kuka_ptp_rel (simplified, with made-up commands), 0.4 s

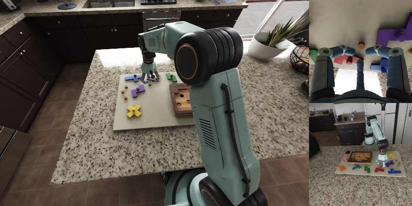R joints -18 33 74 -4 64 -50, 546 177 46, 0 0 -100, 36 93 0, 28, tips 0 -22 133, 19 11 133, -19 11 132. Torso joints 235. Base. Camera 44 202 554, 54 -6 -84, -11 -99 0

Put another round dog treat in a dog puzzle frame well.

PTP_REL {A1 -0.37, A2 -0.46, A3 2.53, A4 -0.13, A5 -2.04, A6 0.54}
GRIP(28.2)
